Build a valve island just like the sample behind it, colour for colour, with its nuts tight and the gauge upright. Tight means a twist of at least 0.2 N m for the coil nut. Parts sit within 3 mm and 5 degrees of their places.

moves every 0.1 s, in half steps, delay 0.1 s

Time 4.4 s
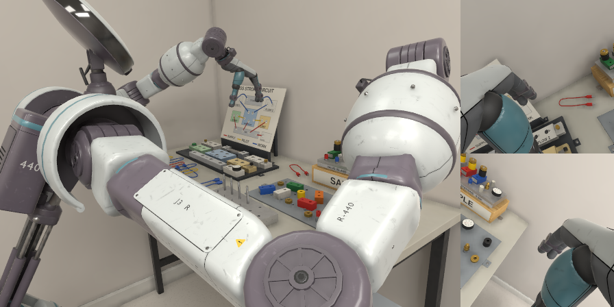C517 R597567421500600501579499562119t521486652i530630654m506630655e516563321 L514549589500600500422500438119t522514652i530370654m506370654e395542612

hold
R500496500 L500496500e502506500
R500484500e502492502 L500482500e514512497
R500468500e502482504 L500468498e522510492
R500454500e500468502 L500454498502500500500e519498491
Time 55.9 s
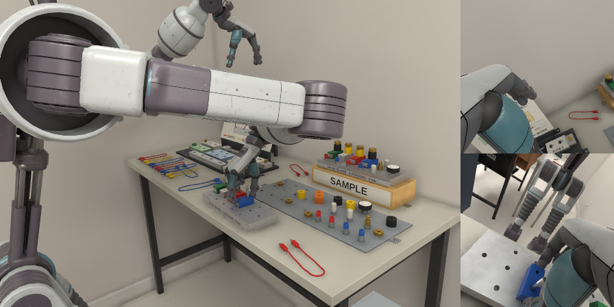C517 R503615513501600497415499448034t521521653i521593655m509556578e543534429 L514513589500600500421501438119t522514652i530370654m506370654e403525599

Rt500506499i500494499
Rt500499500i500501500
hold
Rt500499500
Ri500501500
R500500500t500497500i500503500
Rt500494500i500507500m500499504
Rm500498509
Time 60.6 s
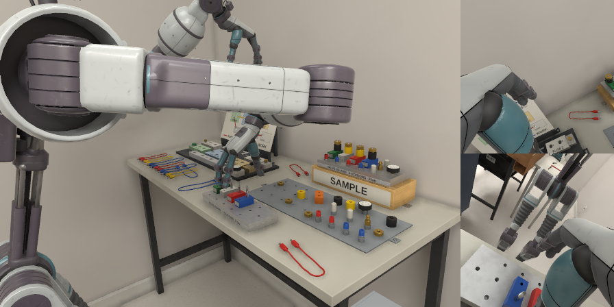C517 R503599513500600500415500447119t521486652i534630654m509630655e546526425 L514513589501600500421501438119t522514652i530370654m506370654e403525599

R556500502500490500500t500513501i500490501m500492500
R580502502500484500500t500512500i500490500m500490500
R600500503498480500500t500510500i500490500m500489500
R613500504498478500500t500509500i500490500m500489500
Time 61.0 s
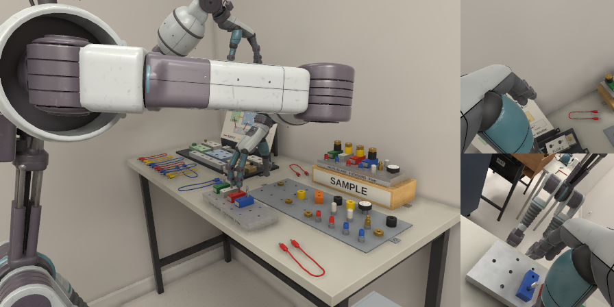C517 R514599513499600500419500441100t521500653i534618655m509622655e546525426 L514513589501600500421501438119t522514652i530370654m506370654e403525599

R617500504498478500500t500510500i500490500m500489500e498466530
R617502504498478500500t500511500i500489500m500489500e497450538
R619498506498476498500t500510500i500489500m500489500e493442547
R617500504498476498500t500509500i500489500m500489500e490446553
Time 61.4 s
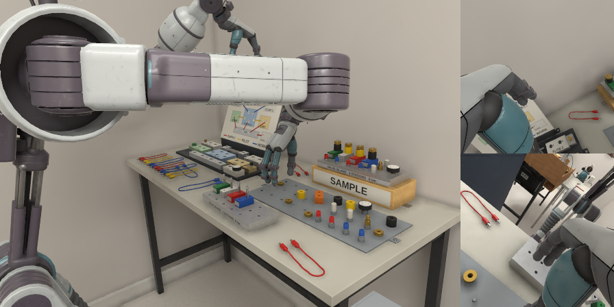C517 R538599514497600499429497429074t521512653i534605655m509608655e545519431 L514513589500600500421501438119t522514652i530370654m506370654e403525599

R617500504500476496500t500508500i500489500m500489500e488458555
R619500504500476496500t500508500i500489500m500489500e482468557
R615502504498478496500t500509500i500489500m500489500e478480564
R605504505498480496500t500509500i500494500m500489500e476498562
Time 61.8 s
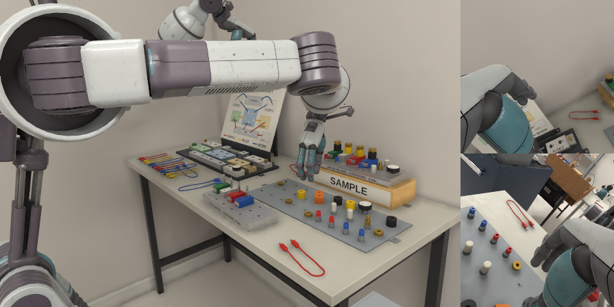C517 R563599515497600498443497418049t521523653i534591655m509594655e542511443 L514513589500600500421501438119t522514652i530370654m506370654e403525599

R580524502500484496500t500503500i500496500m500495500e480520552
R556540502500488496500t500504500m500496500
R528558500t501503499i500497499m500498499
R510564501t501513497i499493498m500493498
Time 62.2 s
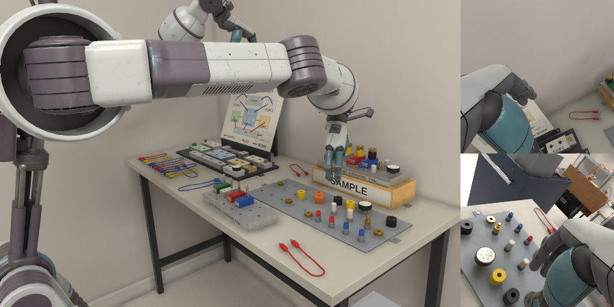C517 R580603516497600497452496412034t521530654i534584655m509585655e538514455 L514513589501600500421501438119t522514652i530370654m506370654e403525599

R502552502500498496500t500501500i500499500m500499500
R500532500i500502501m500501501
R500514500
R500506500
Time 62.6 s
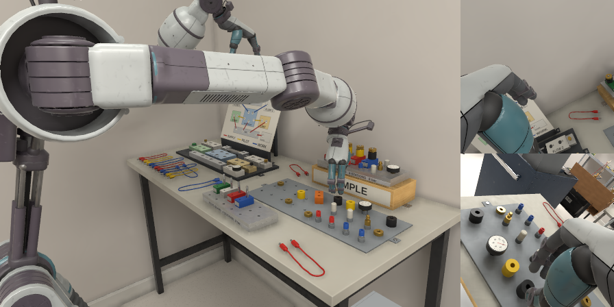C517 R582614516498600497453496412028t521534653i533582655m509582654e535521458 L514513589501600500421501438119t522514652i530370654m506370654e403525599

hold
hold
R500502500
hold
hold
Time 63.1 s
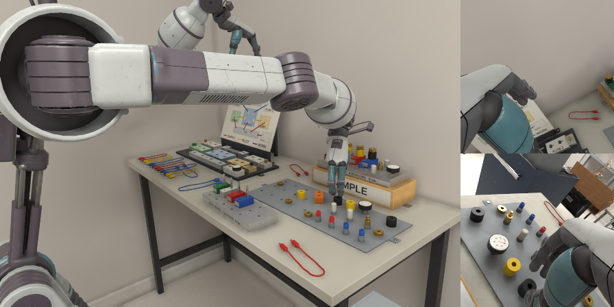C517 R582615516499600497453497412030t521533653i533583655m509583655e535522458 L514513589500600500421501438119t522514652i530370654m506370654e403525599

hold
R498508500
R496516500
R498524500
R500526500
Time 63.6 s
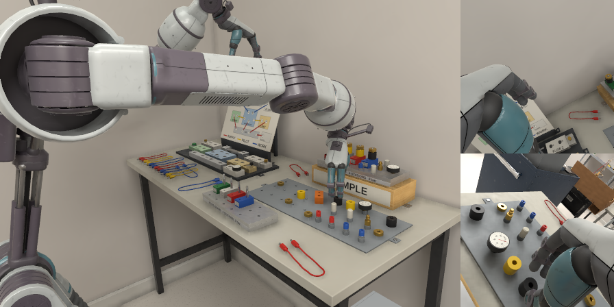C517 R581617516498600497453497412030t521533653i533583655m509583655e535523459 L514513589500600500421501438119t522514652i530370654m506370654e403525599

R500522500
R500516500
R500508500
hold
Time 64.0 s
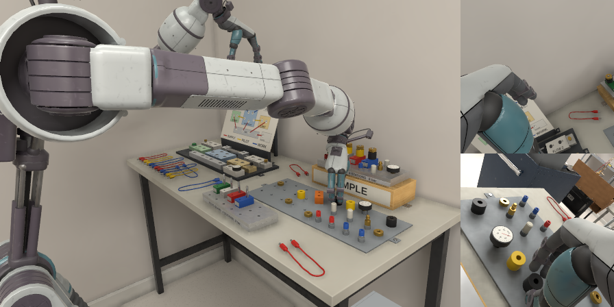C517 R581621516498600497453496412030t521533653i533583655m509583655e533526460 L514513589501600500421501438119t522514652i530370654m506370654e403525599

hold
Rt500502500i500497500m500498500
Rt500506500i500494500m500495500
Rm500495500
Rt500505500i500494500m500495500
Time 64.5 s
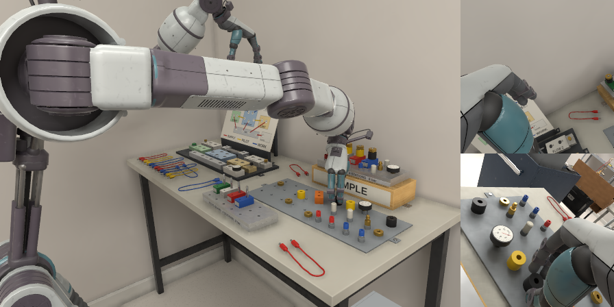C517 R581621516499600497453497412023t521536653i533579655m509580655e533526460 L514513589500600500421501438119t522514652i530370654m506370654e403525599

Rt500499500i500499500m500494500
Rt501503499i500497499m500498499
Rt501509498i499496498m500498498
Rt501513497i499495498m500498498
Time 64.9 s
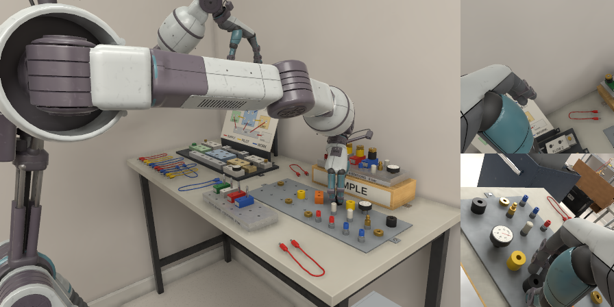C517 R581621516499600497453497412021t521535654i534577655m509577655e533526460 L514513589501600500421501438119t522514652i530370654m506370654e403525599

R500498500t501510498i499496499m500498499
R500484500t501508498
R496466500m500497499
R480438505i499494499
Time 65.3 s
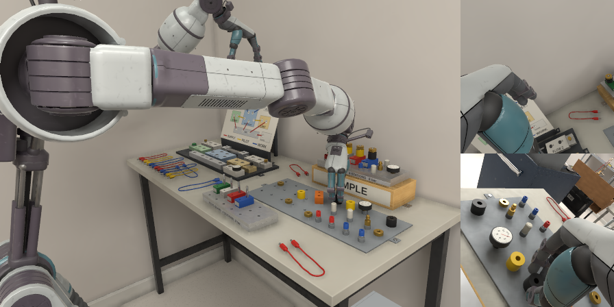C517 R581619516499600497453497412020t521537653i534578655m509577654e534525460 L514513589500600500421501438119t522514652i530370654m506370654e403525599

R459416513t501508498
R429408523t501509498i499494498
R402420533500498502500t501510498m500496499
R386448538t501511497i499494498m500496498e506456494
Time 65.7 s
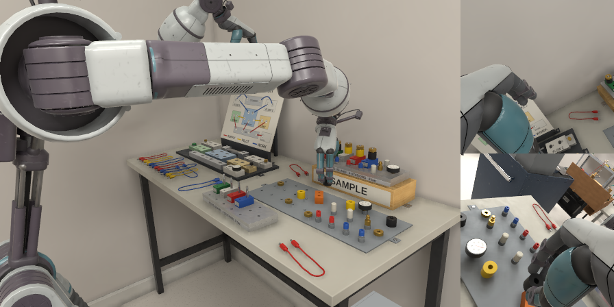C517 R570602519500600497454497411020t521537653i533577655m509577654e538513453 L514513589501600500421501438119t522514652i530370654m506370654e403525599

R381474543e497472508
R379492543498498504500
R379500543
R379502541500498502500
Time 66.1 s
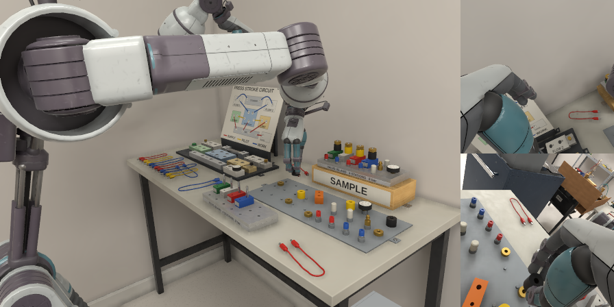C517 R542597529499600497456497410020t521537653i533578655m509577654e538506455 L514513589500600500421500438119t522514652i530370654m506370654e403525599

R377500541
R377500541500498502500e481500539
R377502541500498504500e475500546
R377502541
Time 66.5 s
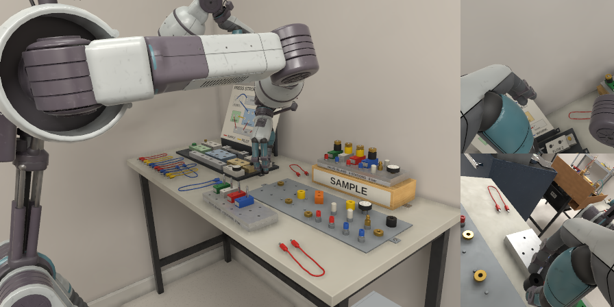C517 R520597535500600497457497410020t521537653i533578655m509577654e535506460 L514513589500600500421501438119t522514652i530370654m506370654e403525599

R379498543500498502500
R386502538
R398502533
R428500525
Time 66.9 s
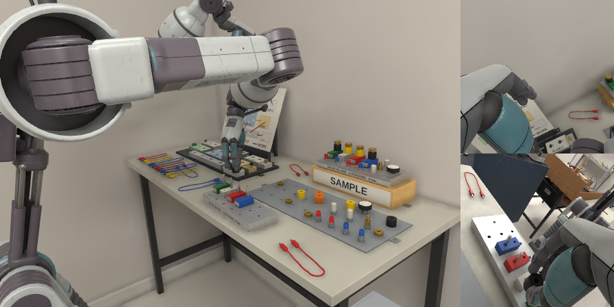C517 R495597544500600497458497409020t521537653i533578655m509577654e529507471 L514513589500600500421500438119t522514652i530370654m506370654e403525599

R455500515
R480502505
hold
hold
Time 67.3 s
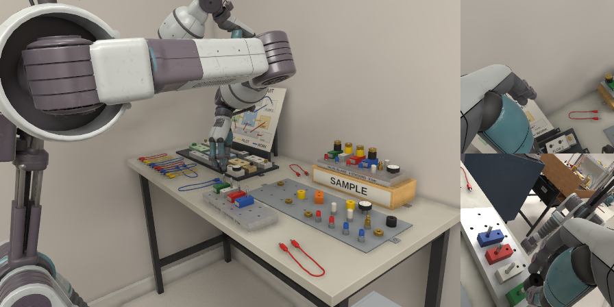C517 R487597546499600497458497409020t521537653i533578655m509577654e525508476 L514513589500600500421501438119t522514652i530370654m506370654e403525599

hold
hold
R498504500500500496500
R498510500497500492500
R498510500497500492500
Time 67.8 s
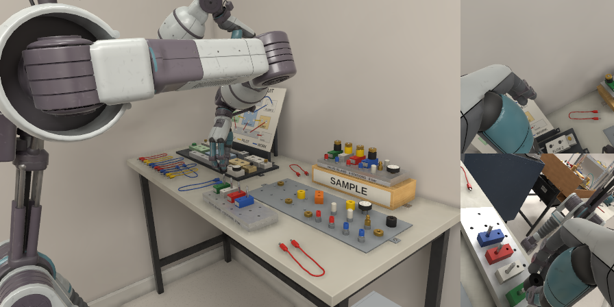C517 R487598546500600497458497409020t521537653i533578655m509577654e525508476 L514513589501600500421501438119t522514652i530370654m506370654e403525599

R500508500
R500506498
R498508498
R498510498
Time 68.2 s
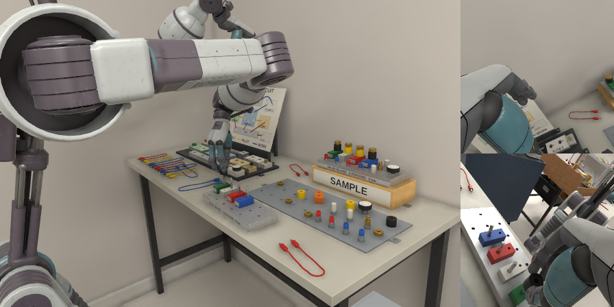C517 R487600546503600496458497409020t521537653i533578655m509577654e524508477 L514513589501600500421501438119t522514652i530370654m506370654e403525599

R500510500
R500514500
R500520500
R500524500
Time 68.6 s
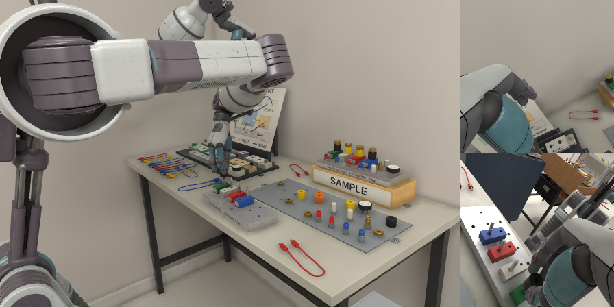C517 R487602546503600496458497410020t521537653i533578655m509577654e524510478 L514513589501600500421501438119t522514652i530370654m506370654e403525599

R500524500
R500522500
R500520500
R500516500
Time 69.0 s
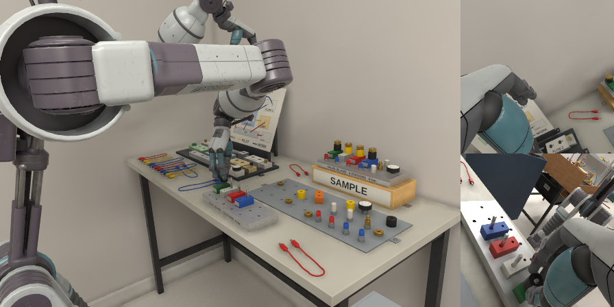C517 R487608546503600496457497410020t521537653i533578655m509577654e523514478 L514513589500600500421501438119t522514652i530370654m506370654e403525599

R500514500
hold
hold
Rt500508498i500495498m500498499
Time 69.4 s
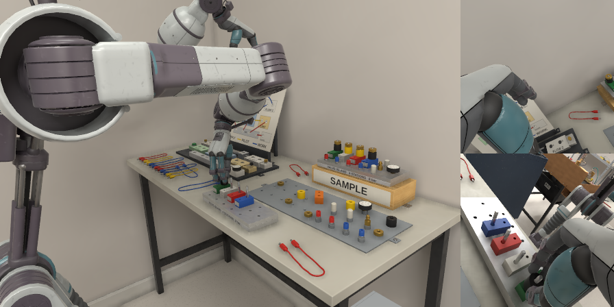C517 R487610546503600496458497410019t521537653i533578655m509577654e523515478 L514513589501600500421501438119t522514652i530370654m506370654e403525599

Rt500503500i500498500m500499500
Rt500499500i500501500m500501500
hold
Ri499501500m500501500
R500500500t500499500i500501500m500501500
Rt500497500i500503500m500503500
Rt500496500i500504500m500504500
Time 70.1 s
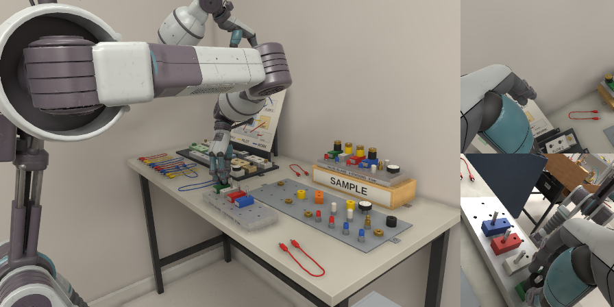C517 R487610546503600496458497410024t521535653i534580655m509579654e523515478 L514513589500600500421501438119t522514652i530370654m506370654e403525599

Rm500503500
Rt500499500i500502500
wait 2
R500496500m500501501
R500486500
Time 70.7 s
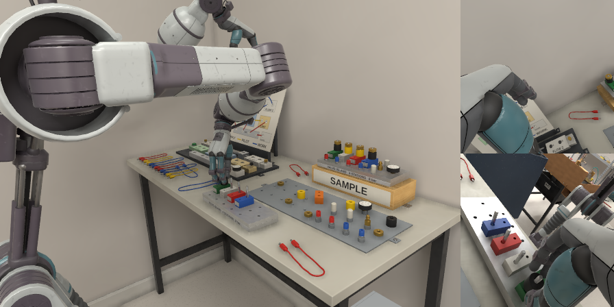C517 R487610546503600496457497410031t521532653i534583655m509582654e523515478 L514513589501600500421501438119t522514652i530370654m506370654e403525599

R500474500m500501500
R500458500e504468498
R504448498500496500500
R522460496500484500500
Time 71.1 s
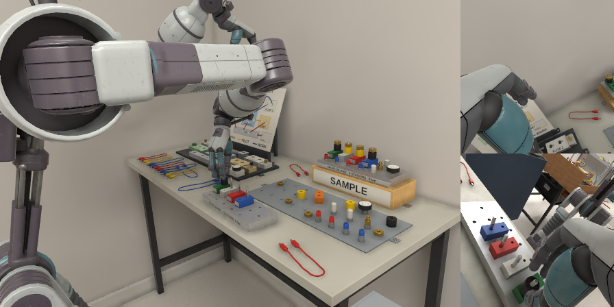C517 R487603546503600496458498409031t521532653i534583655m509583654e524508478 L514513589500600500421501438119t522514652i530370654m506370654e403525599

R543482491500468502500
R571496485500448502500
R595498479498430502500
R609500476498420500500
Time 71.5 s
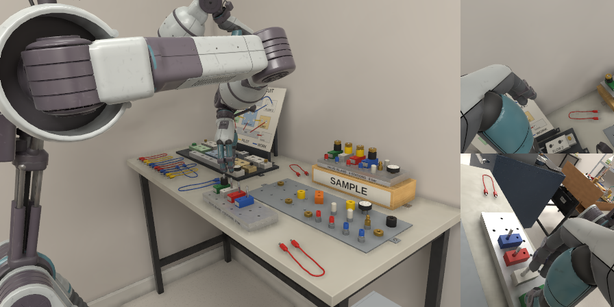C517 R498599544503600497486498401031t521532653i534583655m509583654e526504475 L514513589501600500421501438119t522514652i530370654m506370654e403525599

R615500476500414500500e522458466
R616500474500412500500e527452454
R618504473498412500500e530454444
R618522473498412498500
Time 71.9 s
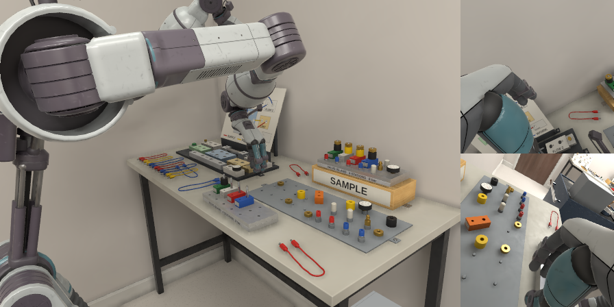C517 R522599539502600498546498411031t521532653i534583655m509583654e531496465 L514513589501600500421501438119t522514652i530370654m506370654e403525599

R617540476500412498500
R607558476500420498500
R593562479500430498500e535518431
R567552485500448498500e532536438
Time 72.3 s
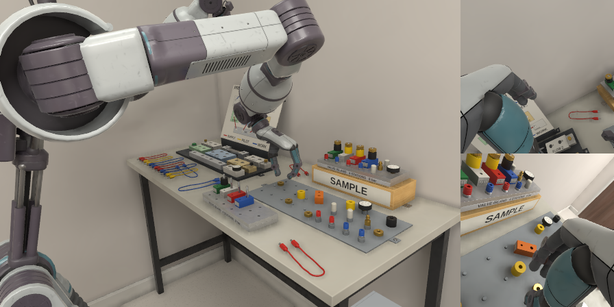C517 R543607535502600498585497448031t521532653i534583655m509584654e537494455 L514513589501600500421501438119t522514652i530370654m506370654e403525599

R541534489502468498500e523530454
R520514497504484498500
hold
R498504500
